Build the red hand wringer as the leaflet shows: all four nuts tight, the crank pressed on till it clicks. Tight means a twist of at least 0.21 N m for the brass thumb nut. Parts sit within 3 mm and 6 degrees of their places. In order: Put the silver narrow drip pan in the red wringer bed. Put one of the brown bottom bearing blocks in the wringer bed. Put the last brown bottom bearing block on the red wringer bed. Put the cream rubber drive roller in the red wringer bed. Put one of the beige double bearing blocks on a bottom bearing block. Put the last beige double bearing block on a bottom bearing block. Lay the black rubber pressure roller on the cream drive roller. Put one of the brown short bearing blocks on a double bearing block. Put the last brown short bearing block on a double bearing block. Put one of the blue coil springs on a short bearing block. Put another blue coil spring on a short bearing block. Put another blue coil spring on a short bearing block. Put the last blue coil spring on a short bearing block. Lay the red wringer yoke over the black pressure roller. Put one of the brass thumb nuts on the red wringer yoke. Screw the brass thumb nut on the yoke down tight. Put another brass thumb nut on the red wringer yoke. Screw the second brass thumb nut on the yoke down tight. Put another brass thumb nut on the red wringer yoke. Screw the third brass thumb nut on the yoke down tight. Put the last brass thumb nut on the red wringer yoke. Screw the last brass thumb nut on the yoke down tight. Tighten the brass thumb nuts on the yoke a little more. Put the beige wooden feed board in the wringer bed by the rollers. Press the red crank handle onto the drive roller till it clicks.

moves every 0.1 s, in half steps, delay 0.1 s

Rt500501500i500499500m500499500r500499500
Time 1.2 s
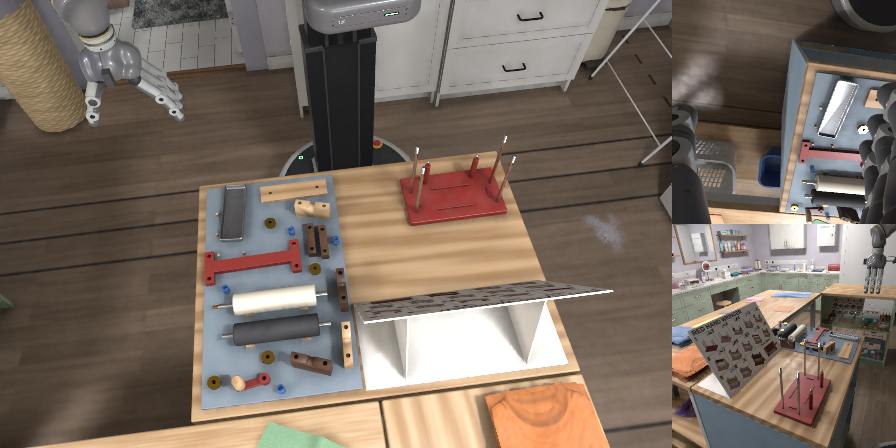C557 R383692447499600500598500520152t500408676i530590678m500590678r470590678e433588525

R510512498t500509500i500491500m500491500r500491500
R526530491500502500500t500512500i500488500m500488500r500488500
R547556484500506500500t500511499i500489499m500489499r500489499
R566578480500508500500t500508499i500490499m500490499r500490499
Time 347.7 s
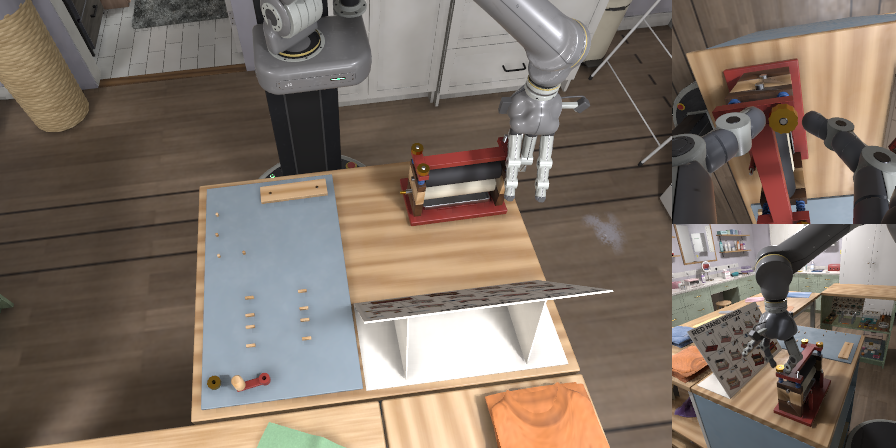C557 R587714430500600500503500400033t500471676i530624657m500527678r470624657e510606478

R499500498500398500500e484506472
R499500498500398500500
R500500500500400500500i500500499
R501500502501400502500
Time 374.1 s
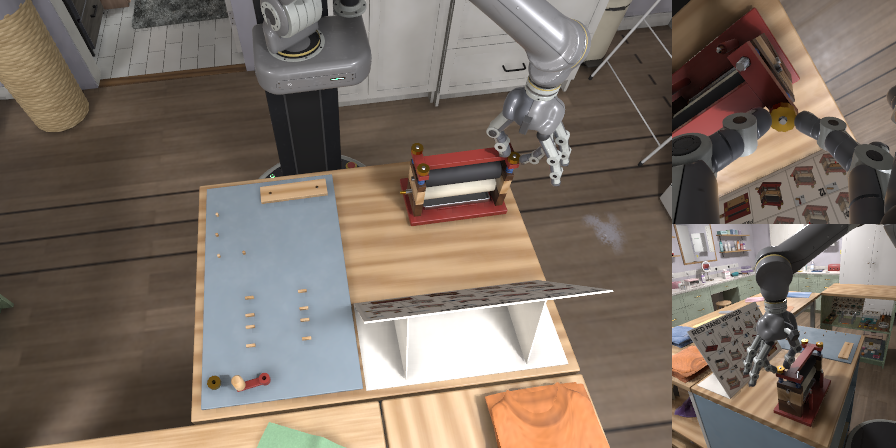C557 R588714430500600500576500435020t500476675i530597675m500520677r470596676e509607478

R500500500500602500500m500485495
R497500499499602498500t500510497
R497500499499602498500
R500500500500602500500
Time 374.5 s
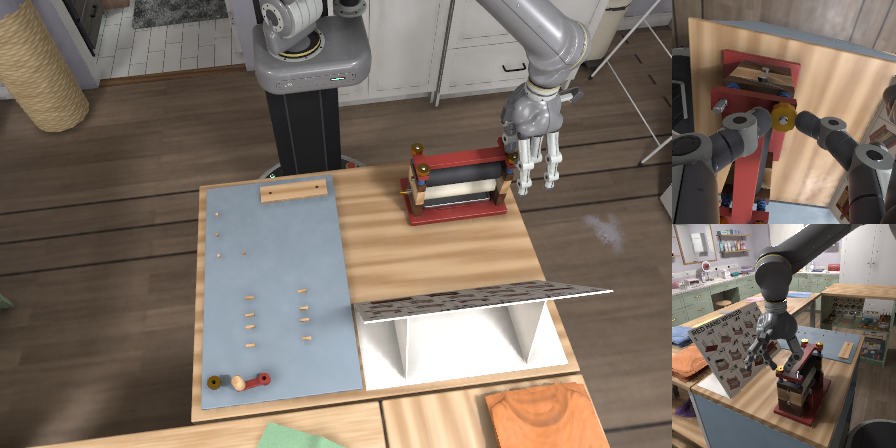C557 R587714430500600500517500401020t500476675i530594676m500520677r470595676e512606481

R500500500500602500500t500509497m500486495
R497500499500602500500m500487495
R498500501500602500500t500508497m500488496
R498502501500602500500
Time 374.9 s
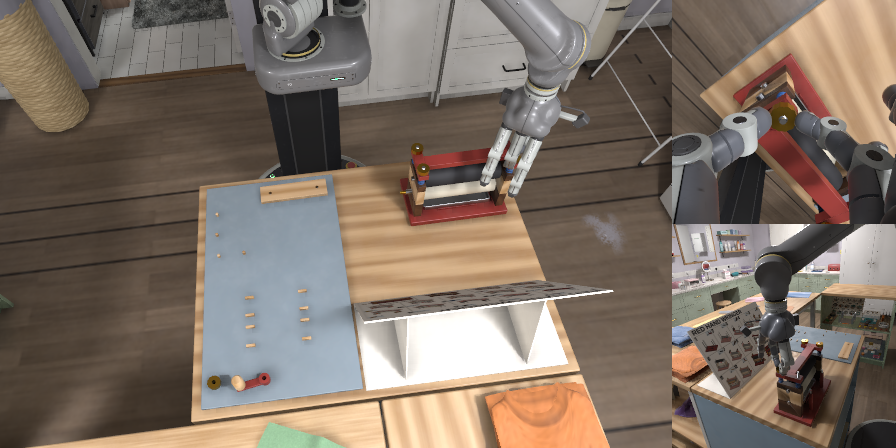C557 R587714430500600500441500419020t500476675i530594676m500520678r470595676e515606485

R498500501499602498500
R498500501500602500500
R498500501500596500500
R500502500500558500500
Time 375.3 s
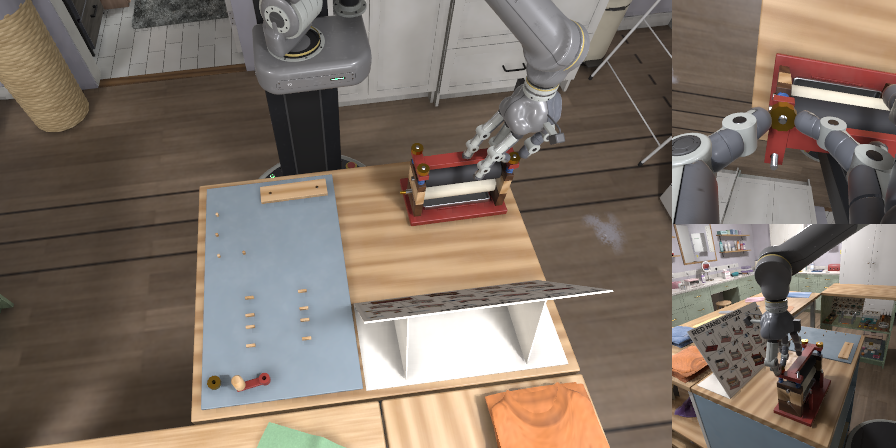C557 R587714431501600500401501485021t500476675i530594676m500520678r470595676e518606490

R500500500500518500500
hold
hold
Rt500507498m500491497
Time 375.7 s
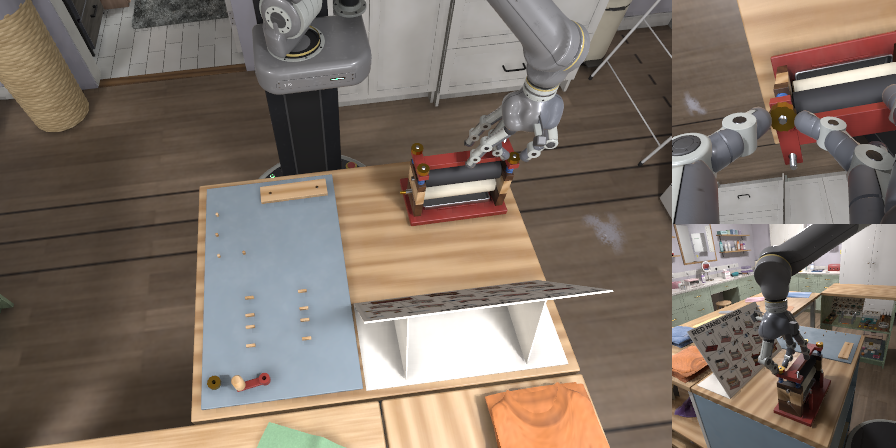C557 R587714431501600500401501511020t500476675i530594676m500520678r470595676e519606491

R500502500t500502499m500497499
Rt500499500m500501500
Rt500498500m500502500
Rt500497500m500503500
Rt500496500m500504500
Rt500494500i500514493m500506500r500514493
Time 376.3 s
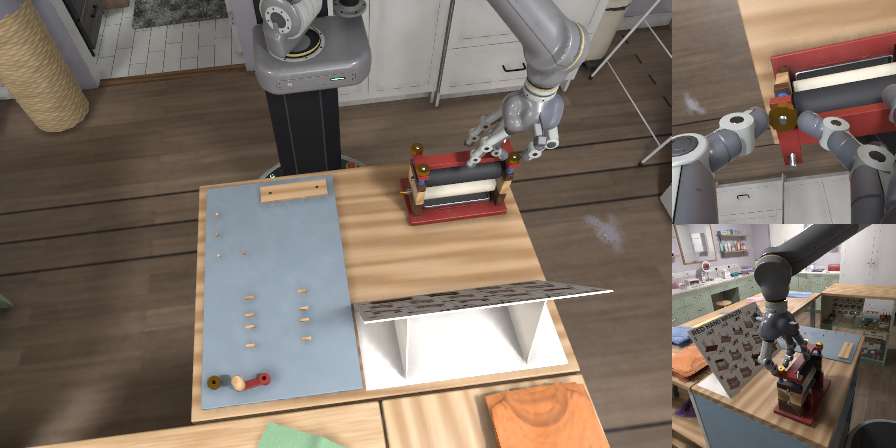C557 R587714431501600500401501511026t500474675i530594676m500523678r470595676e519607491

Rt500496500i500520489r500520489
Rr500519488
Ri500515490r500515489
Ri500512491r500511491
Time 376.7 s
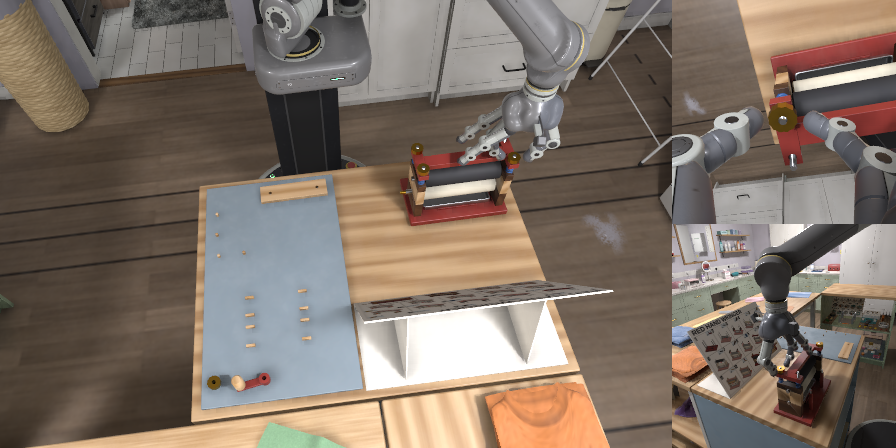C557 R587714431501600500401501511036t500469676i530613666m500528678r470615665e519607491

Ri500509493
Ri500505495r500504497
hold
Rr500501499
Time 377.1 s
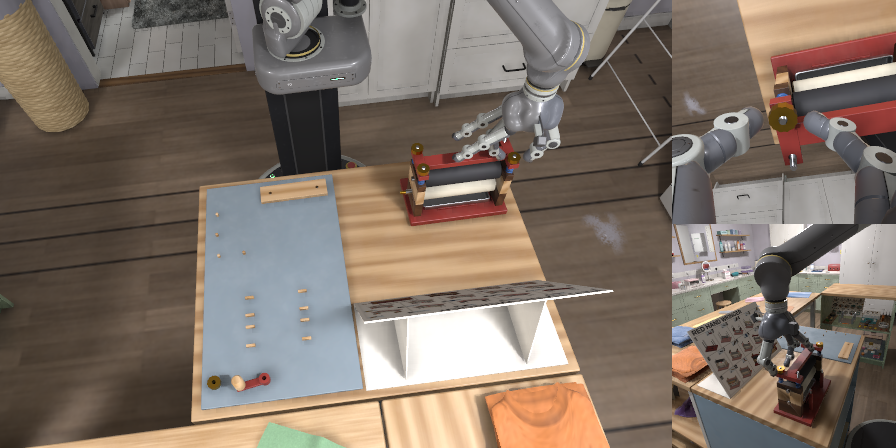C557 R587714431501600500401501511036t500469676i530623658m500529678r470625657e519607491

R500498500
R500490500i500501500
R498480501r500503497
R498476501
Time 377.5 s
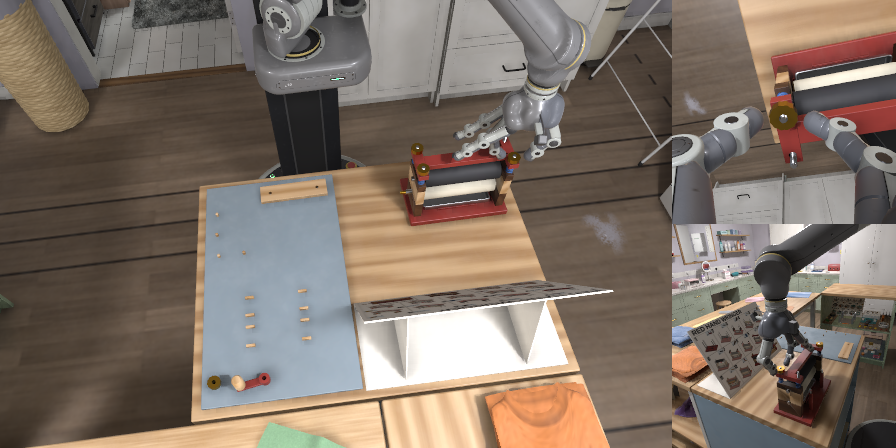C557 R587713431501600500401501511036t500469676i530625656m500529678r470621660e519606491

R498478501
R500488500
Rr500504496
hold
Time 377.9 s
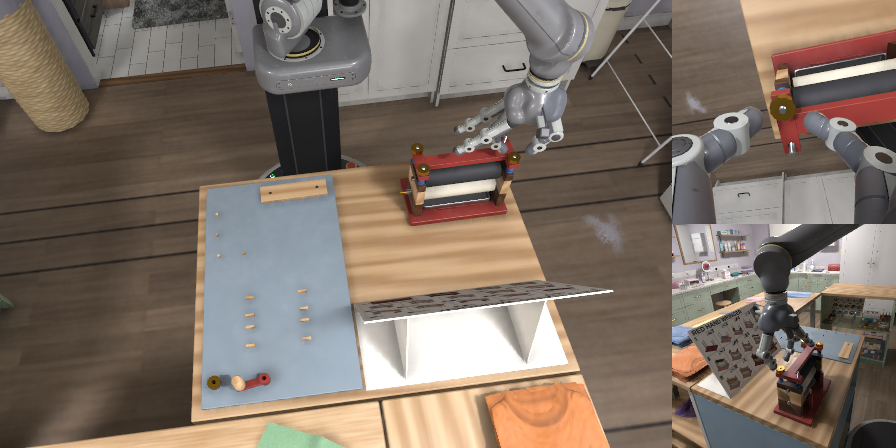C557 R587709431501600500401501511036t500469676i530625657m500529678r470622659e518605492

R498500501
R497498499t500499500m500501500r500503497
R490486491
R474476481498498501500r500503497
R448480461497496499500
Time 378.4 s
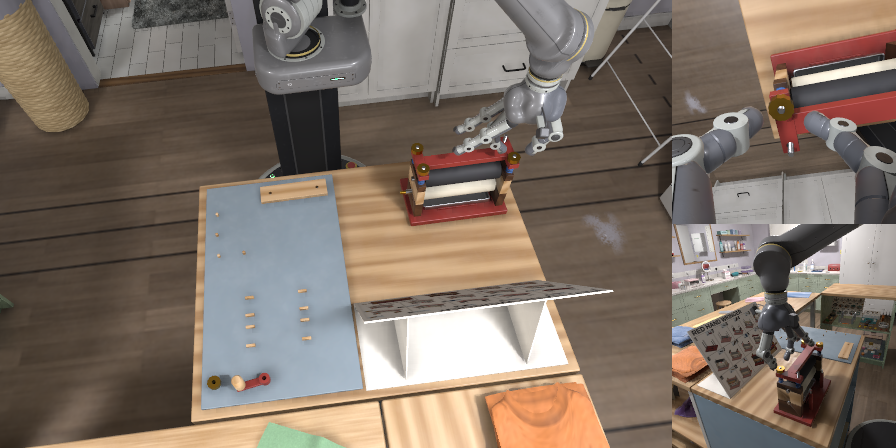C557 R586708430501600500401501511037t500469676i530625657m500529678r470621660e517605492

R426492445497494497500
R410506434497492499500
R403514431496490500500r500503497
R399518428495490498500
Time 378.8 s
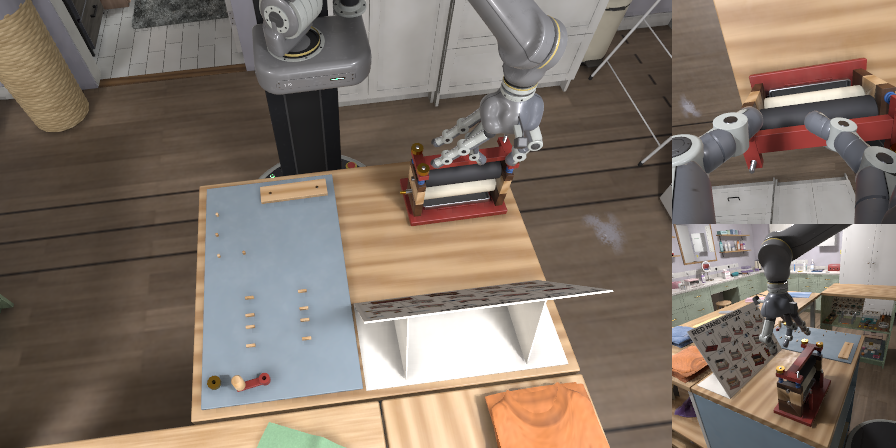C557 R571706420502600497400502506038t500468676i530625657m500530678r470621660e510601490

R397520427496492500500
R394524426496492500500r500503497
R397526429496490500500
R397524429495490498500r500503497
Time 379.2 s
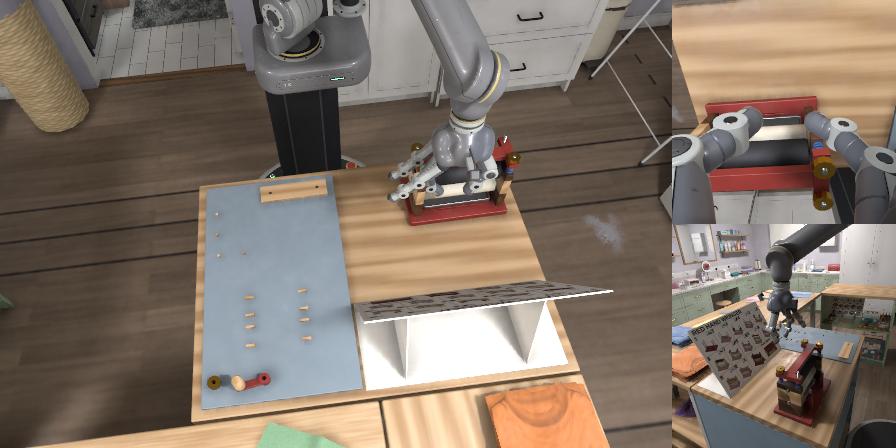C557 R547711404503600494400503499038t500468676i530625657m500530678r470620661e502599484

R397522429495492498500r500503497
R395520430496492500500r500503497
R395520430496492500500r500503497
R397522429496492500500r500503497
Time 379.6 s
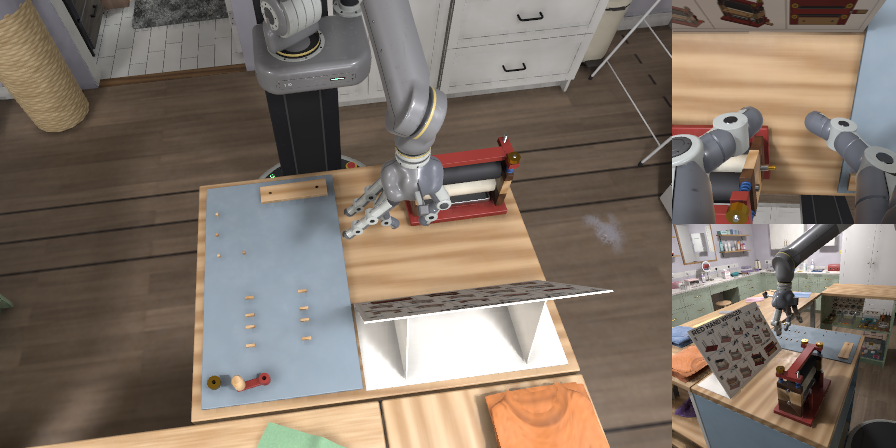C557 R524716388505600491400504491038t500468676i530625657m500530678r470617663e495600476

R397524427494492501500r500504496
R397524427493492499500
R398524431495490498500r500506495
R397522429496490500500
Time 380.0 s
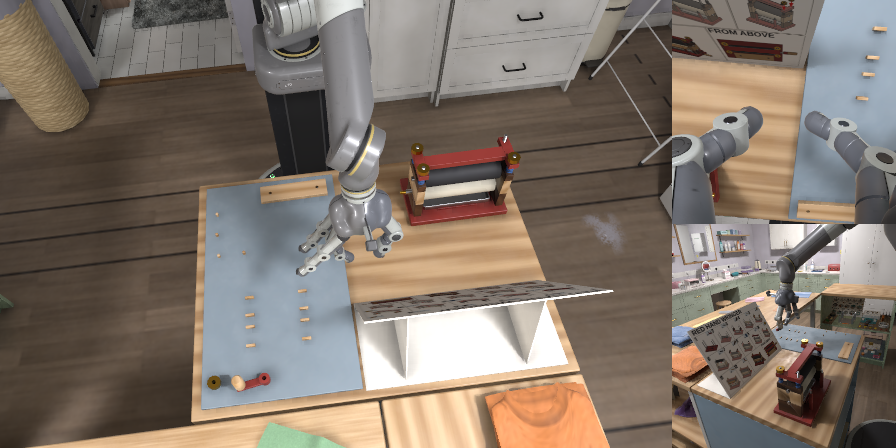C557 R501721373506599488401504484038t500468676i530625657m500530678r470615665e487604466

R398522425494492501500
R398524426493492499500r500505496
R398524431493492499500r500505496
R397526429494492501500r500505496
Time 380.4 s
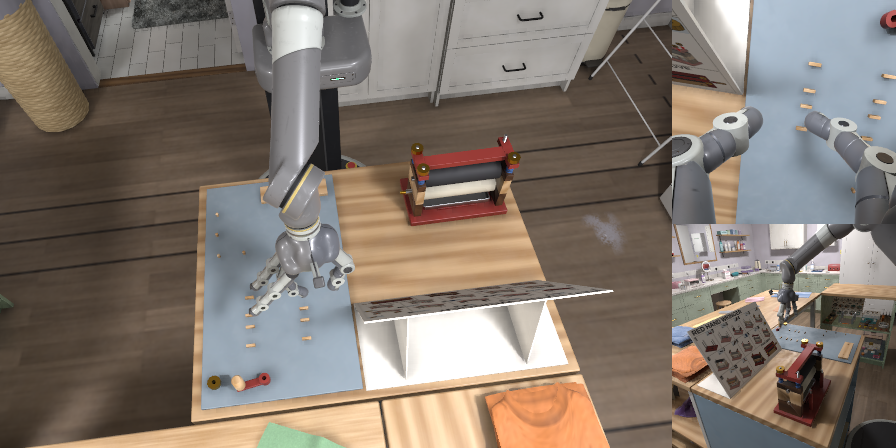C557 R477727357507599486403504476038t500468676i530625657m500530678r470619662e477612453

R400528426494492501500r500504496
R399528424494492501500
R398526426493492499500
R399528428493492499500
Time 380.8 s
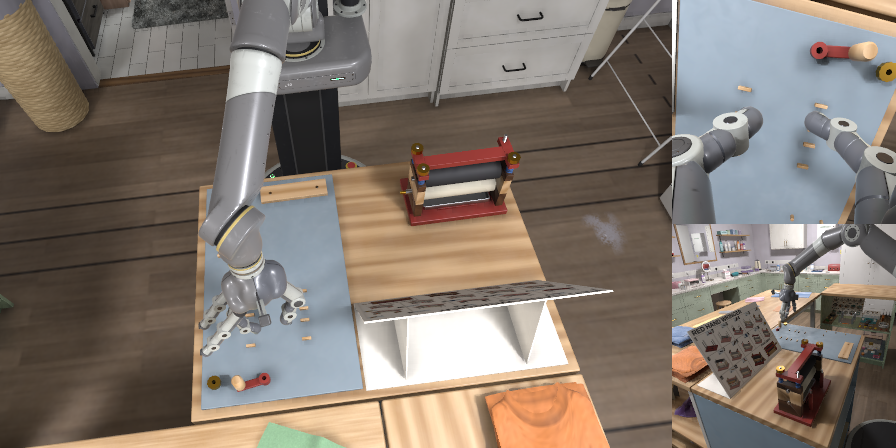C557 R454733341508598483405502470038t500468676i530625657m500530678r470623658e465625441

R400532430494492501500
R412534438494492501500
R432532449494494501500
R455532467494496501500
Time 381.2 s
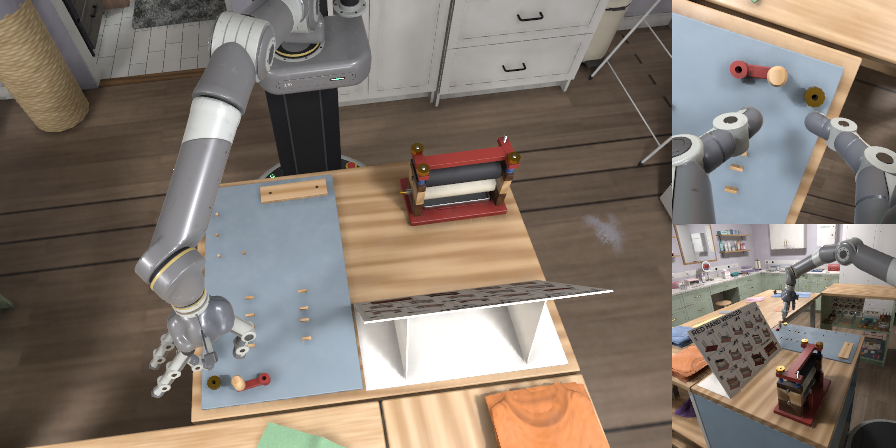C557 R432740326509598480407502463038t500468676i530625657m500530678r470624657e451645431

R477532482496498500500
R490520491
hold
hold
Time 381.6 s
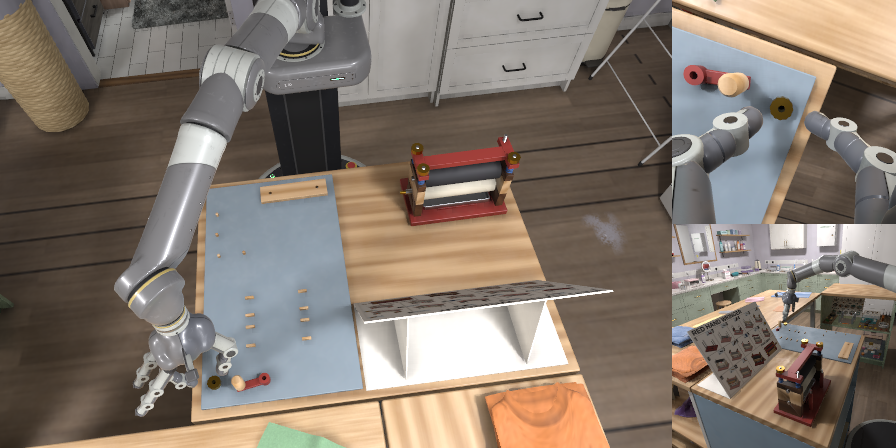C557 R425746321510597478408501461038t500468676i530625657m500530678r470624657e445656429

hold
hold
hold
R504514500
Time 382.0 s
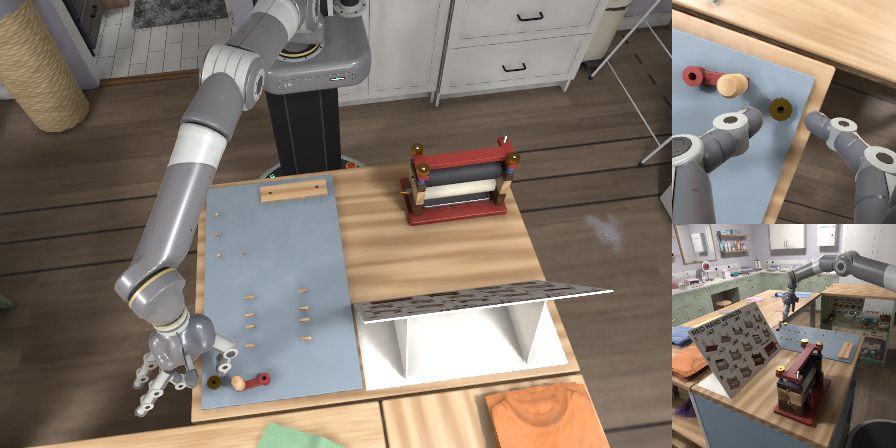C557 R425746321510597478408501461038t500468676i530625657m500530678r470624657e446655429

R506532499
R504542500
R501540502
R499526503
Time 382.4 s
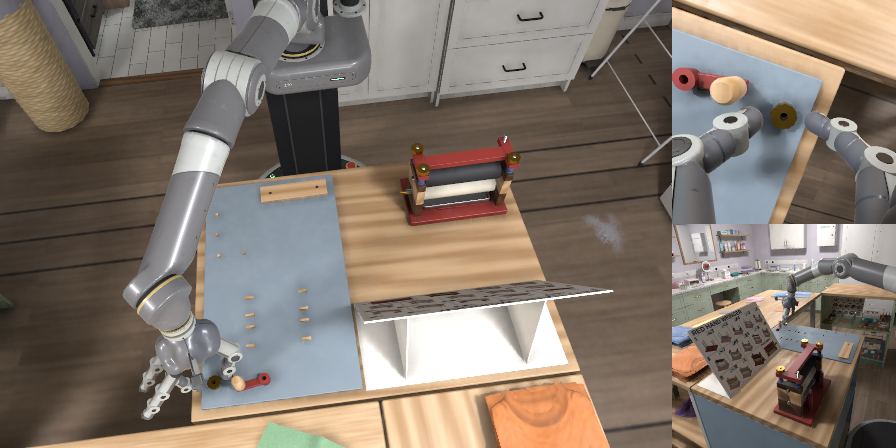C557 R426753321510597478408501461038t500468676i530625657m500530678r470624657e446658428

R501516502
R503510501
R502508499
R500502500
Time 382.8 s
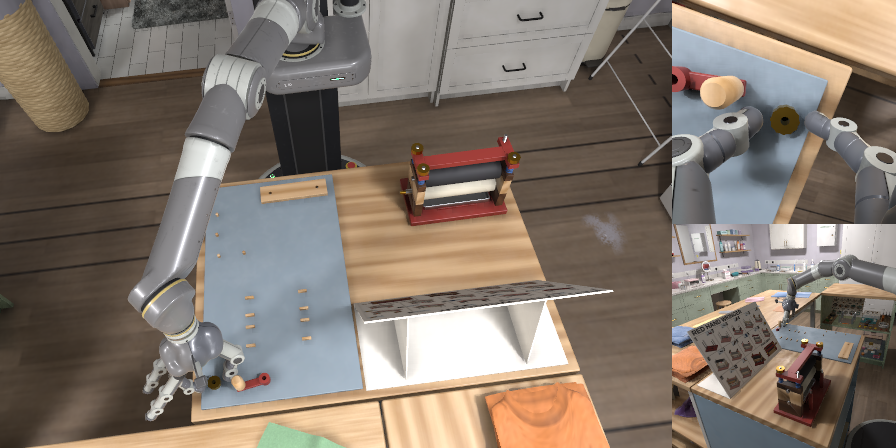C557 R426756322510597478408501461038t500468675i530625657m500530678r470624657e446660427

hold
hold
Rt500504500m500496500
hold
R498502501m500496500
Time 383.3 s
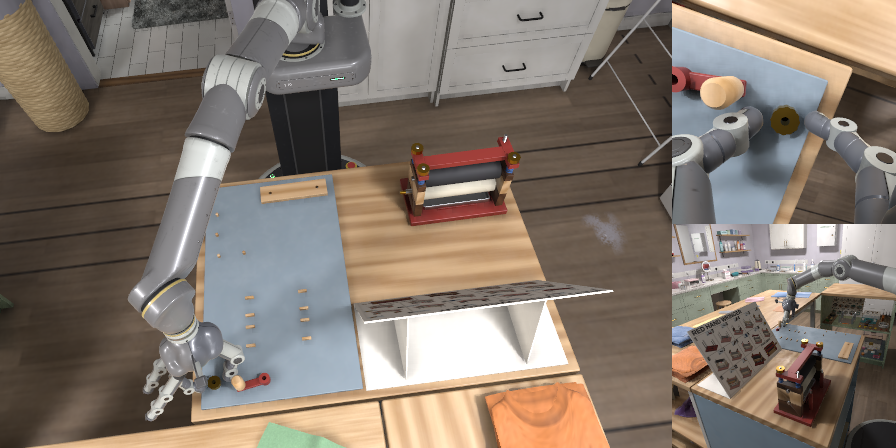C557 R426756322510597478408501461037t500469675i530625657m500529678r470624657e446660427

Rt500504500m500496500
Rt500505500m500496500
Rm500496500
Rt500505500m500497500
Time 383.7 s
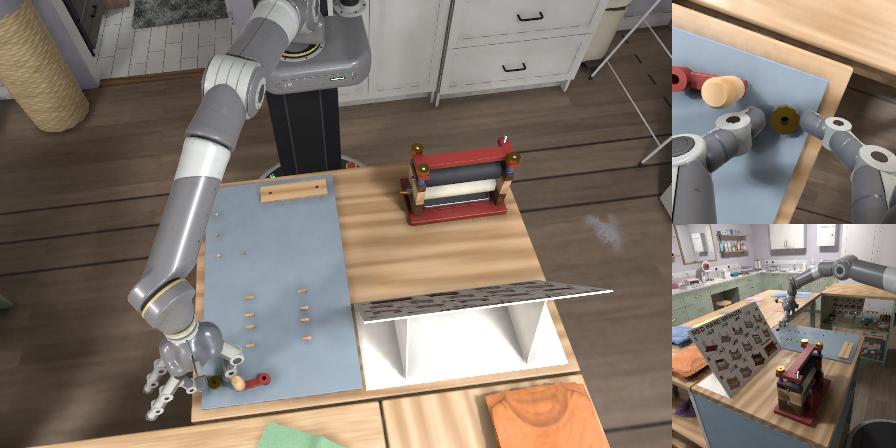C557 R426756322510597478408501461030t500471676i530625657m500524678r470624657e446660428

Rt500504499m500494499
Rt500514496i500497503m500481493r500495505
Rt500521492i500493506m500470487r500493506
Ri500491508m500474488r500493506
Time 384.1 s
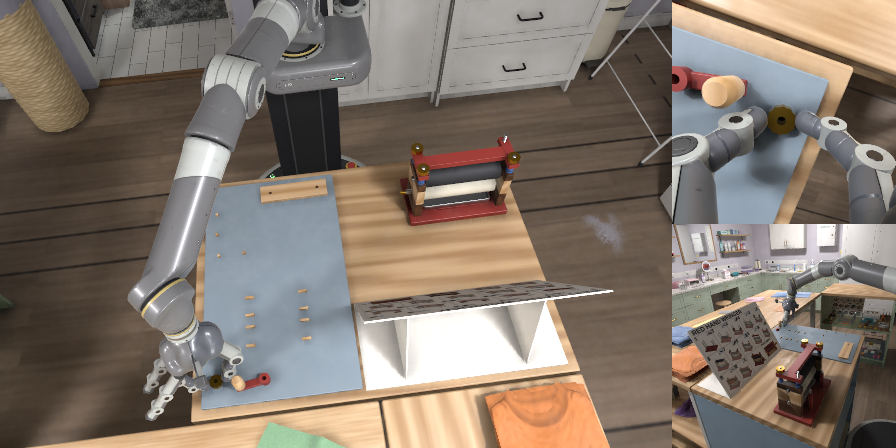C557 R426756322510597478408501461023t500473676i530624658m500519677r470624658e446660427

Rt500518493i500492506m500478490r500492506
R497502499t500516495i500492506m500480492r500492506
Rt500515495i500493505m500482493r500492506
Rt500514495r500492505
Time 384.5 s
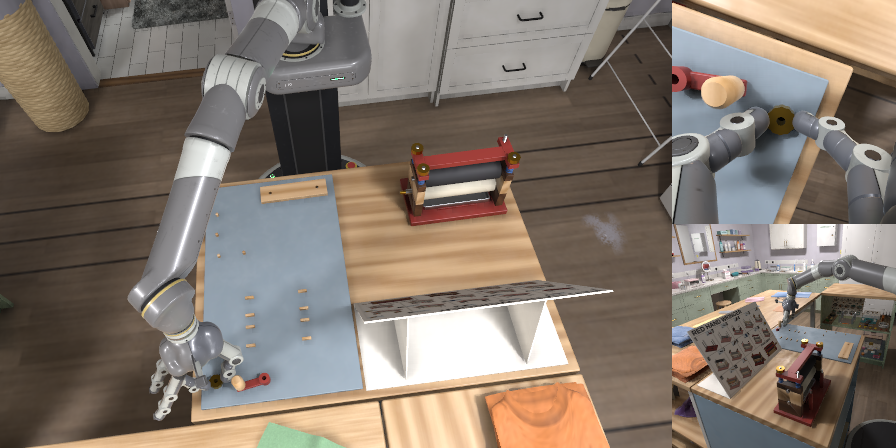C557 R426756322510597478408501461021t500474675i530611668m500518677r470614666e446660427

Rt500513496m500483494r500492505
R498490501i500501499m500484494r500493504
R502468504t500512496m500485494r500493504
R515448515498496501500t500509497m500488495
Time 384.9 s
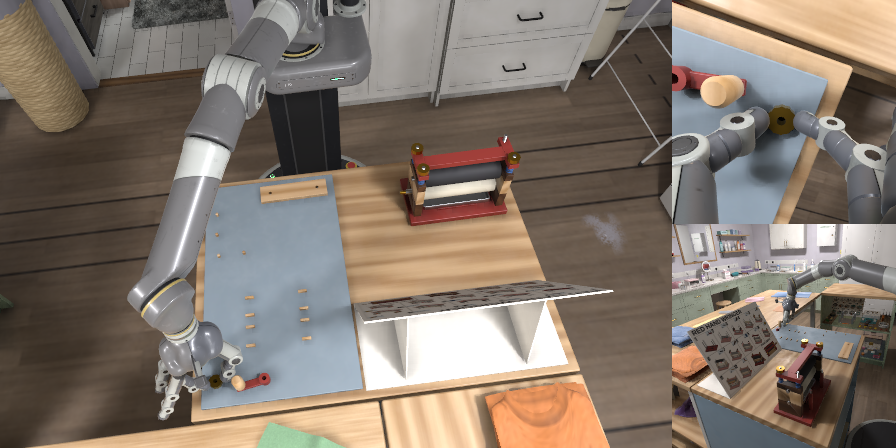C557 R426756322510597478408501461021t500474675i530605672m500519678r470605672e446659428

R530438533501492502500t500506499m500493498r500495502
R546438552503488501500t500505499i500506496m500494498r500498501
R562440567503484501500t500506498i500506496m500492497r500498501
R573442577503482503500t500508498m500490496r500497501e530392555
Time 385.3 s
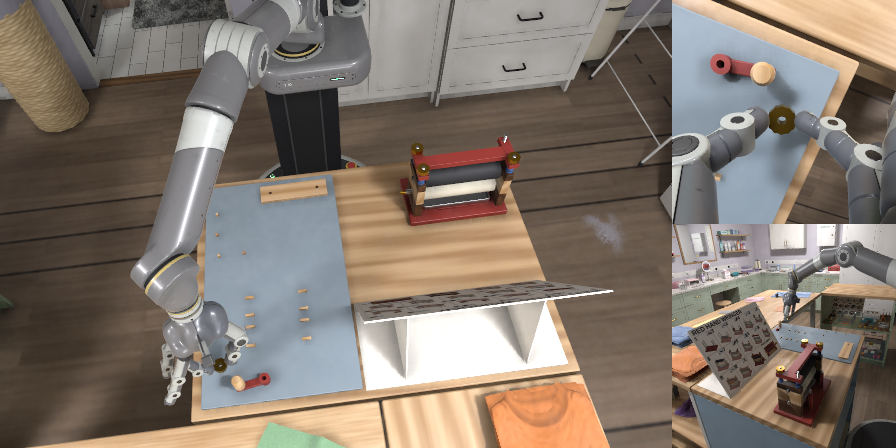C557 R432744328511597478410500456023t500474676i530603673m500520678r470598675e450642433

R576442585503480503500i500504497m500488496r500498501e528400560
R575444587504478500500t500509497r500498501
R576448589504478500500m500487495r500499500
R577450591505476502500m500488496
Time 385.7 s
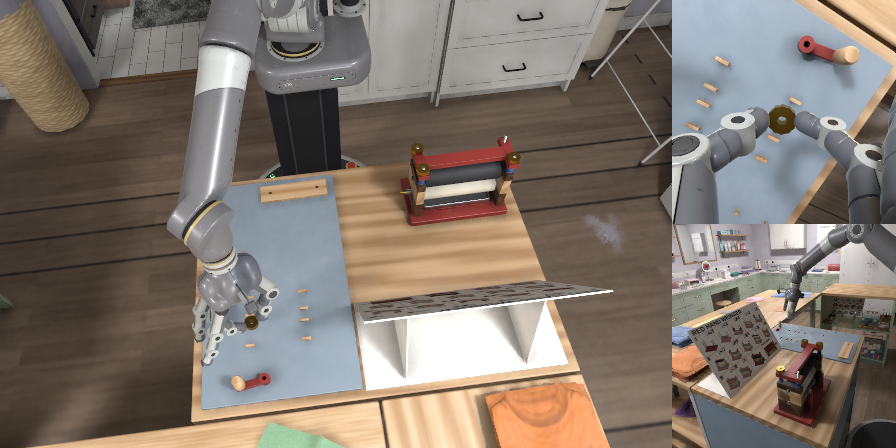C557 R449731346512597481418499443022t500475676i530603673m500520678r470596676e457619446

R577450593505476502500t500508498i500505497r500499500
R579448592504478500500
R581448591504478500500m500489496
R585452590504476500500
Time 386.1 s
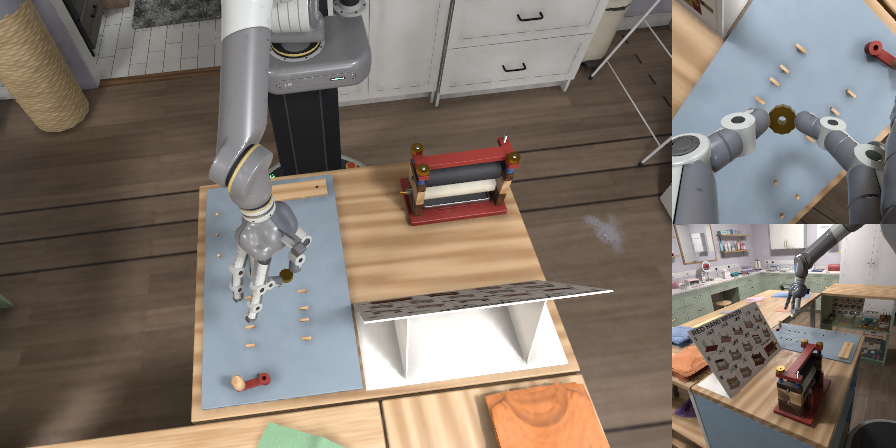C557 R466720366514598484429499430022t500475676i530605672m500520678r470595676e463603463

R588458588504476500500t500507498m500490497
R591464585504476500500t500506498m500491497
R593466584504476500500
R599470582504476500500m500492497
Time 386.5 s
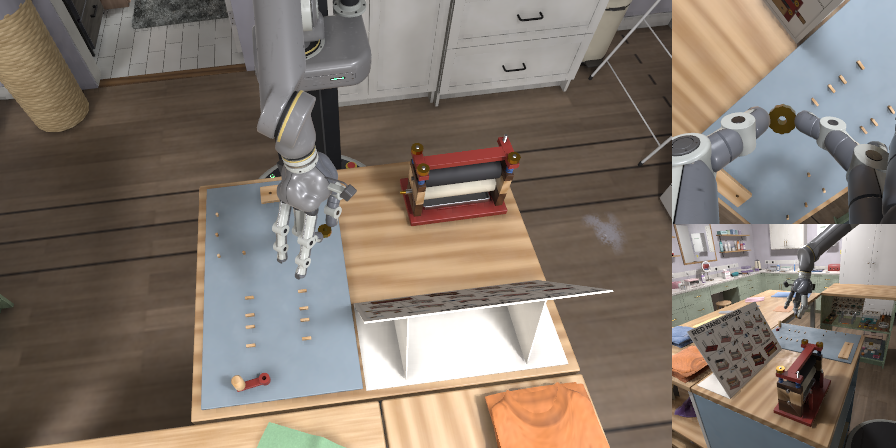C557 R486710386516598488443499418022t500475676i530607671m500520678r470595676e468593479

R603474577504476498500t500505498i500501499r500501500
R606478574504476498500
R609482570502476499500r500502499
R613486569502474499500t500507498m500490497r500500499
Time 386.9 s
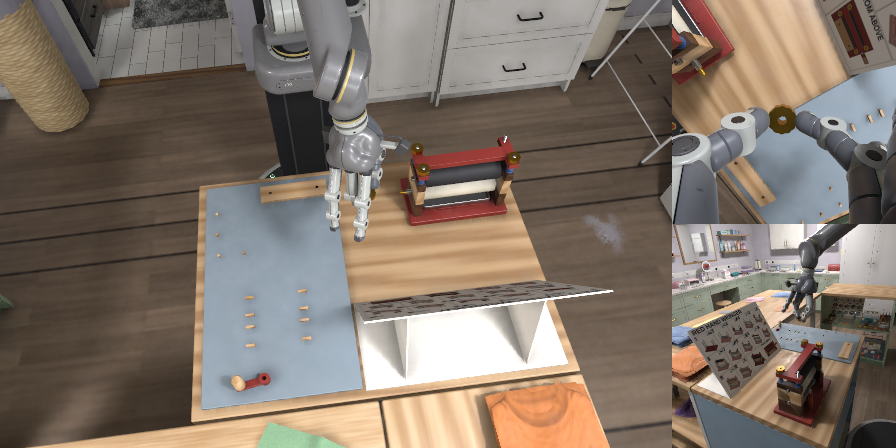C557 R509704403518598492459500409022t500475676i530606672m500520678r470596676e471589491

R616488565501474497500t500506498m500492497r500499500
R615492564501476497500
R615496564501476497500t500504499m500494498r500501500
R616498565501476497500i500507495r500504498
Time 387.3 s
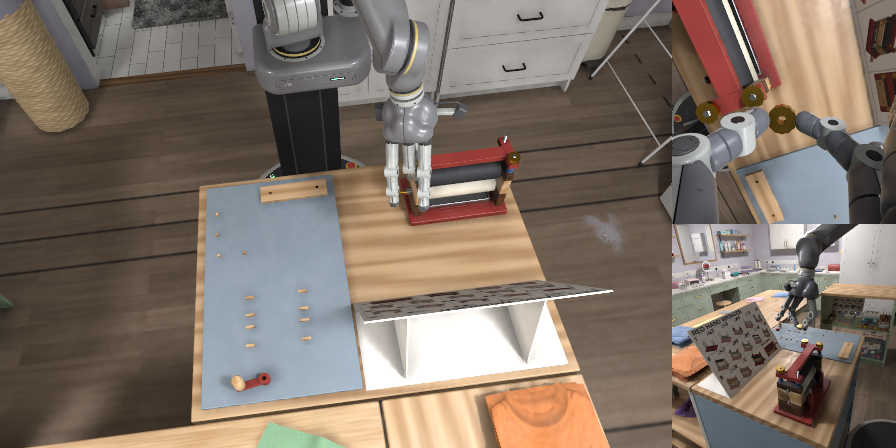C557 R535702417519598496477501403022t500474676i530604673m500520678r470595676e476588494

R614500566501476497500t500505499m500493498r500506498
R614500566500476496500i500508495m500494498r500505498
R614502566500476496500m500493498
R608506562500478496500t500506498m500492497
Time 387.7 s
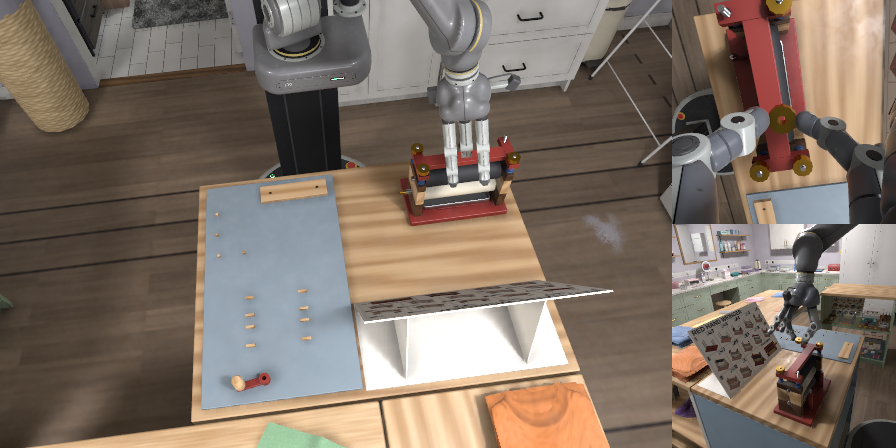C557 R561702431521598500495501400023t500474676i530606672m500520678r470601673e483590492

R594514555500480496500t500504498i500502498m500494498r500498501
R570522541500484496500t500505499i500501499m500493498r500499500
R543528525500490496500t500506498m500492497r500498500
R523526512t500508498i500503498m500489497r500498501
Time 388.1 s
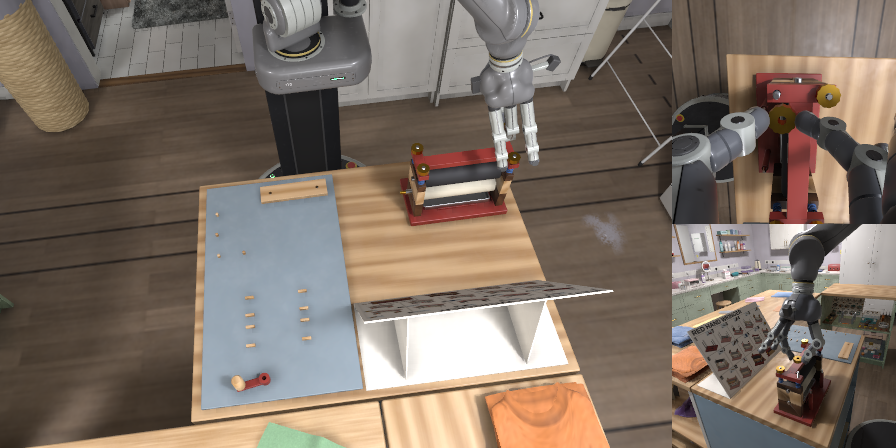C557 R582705443522597504511501401023t500474676i530607671m500520678r470600674e492594488

R508512503499498498500i500502498m500488496r500497502
Rt500507498i500502499m500490497r500496502
Rt500504499m500495498r500498501
Rt500503499i500507495m500496499r500504498
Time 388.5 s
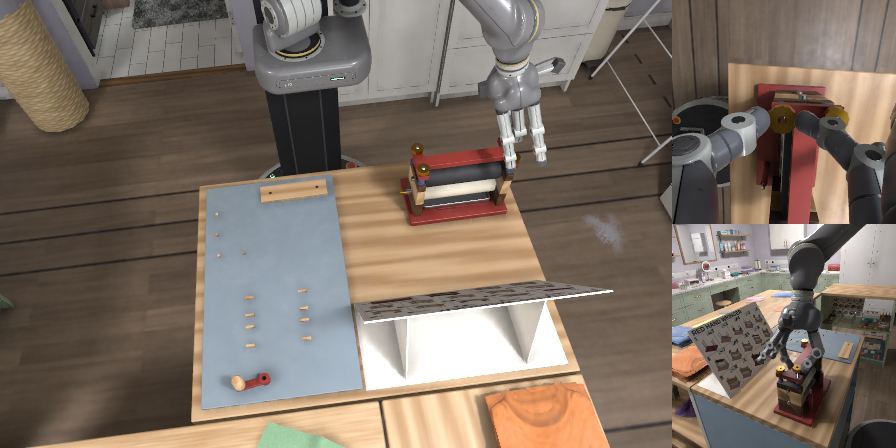C557 R586708444523597504514501401022t500475676i530605672m500520678r470597675e494595486

Ri500508494r500509495
R498500501i500508494r500510495
R496502502501500502500t500503499i500508494r500508495
R496504500
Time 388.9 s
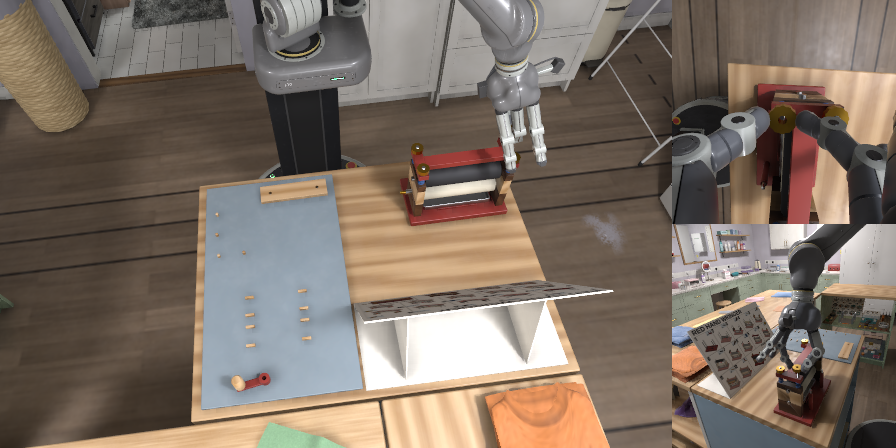C557 R585708444524597504513501401023t500475676i530608670m500521678r470604672e494595486

R496506500502500504500i500507495r500503498
R496506500
R497506499502500504500
R496506500
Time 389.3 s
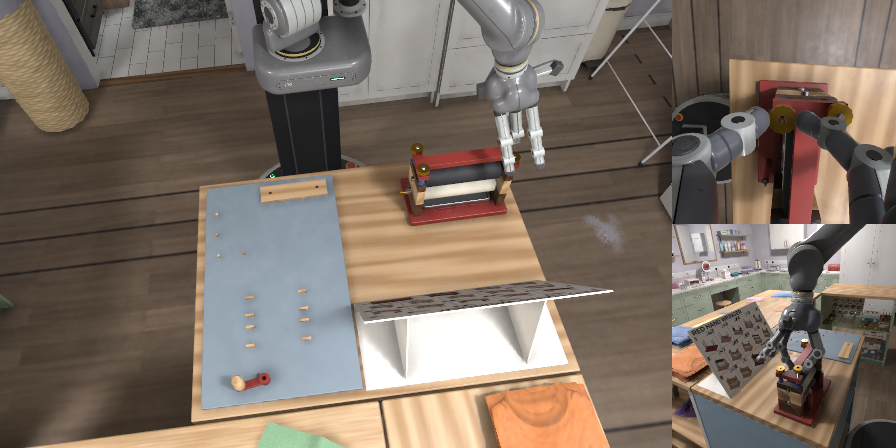C557 R584710444521598505513502401023t500475676i530615665m500521678r470609668e495596485

R497502499501500502500
hold
hold
hold
